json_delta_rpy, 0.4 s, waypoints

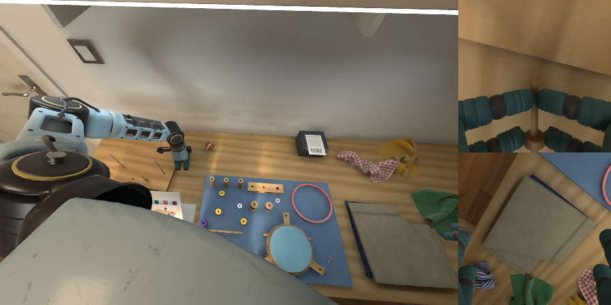R 378 -440 323, 0 0 -100, 50 87 0, 112, tips 19 -66 131, 19 66 131, -19 66 131, -19 -66 131. L 366 411 32, -1 1 -100, 84 54 0, 0, tips 19 8 108, 19 -8 108, -19 -15 109, -19 15 109. Base. Head 29 57. Camera 114 33 750, 47 26 -84, 48 -88 0

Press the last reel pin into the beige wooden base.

{"right": {"position": {"x": 0.1, "y": -0.3, "z": -0.2}, "rotation": {"roll": 0.0, "pitch": -0.1, "yaw": 0.0}, "index": {"index_x": 0.0, "index_y": -0.1, "index_z": 0.0}, "ring": {"ring_x": 0.0, "ring_y": 0.1, "ring_z": 0.0}}, "left": {"position": {"x": 16.0, "y": 17.2, "z": 41.2}, "rotation": {"roll": 21.3, "pitch": 12.3, "yaw": -6.7}, "thumb": {"thumb_x": 0.0, "thumb_y": 0.0, "thumb_z": -0.1}, "index": {"index_x": 0.0, "index_y": -0.2, "index_z": 0.2}, "middle": {"middle_x": 0.0, "middle_y": 1.4, "middle_z": -0.7}, "ring": {"ring_x": 0.0, "ring_y": -2.3, "ring_z": -0.8}}, "base": {"forward": -0.1, "left": 0.0, "turn_left": 0.0}, "head": {"pan": 0.0, "tilt": -0.1}}
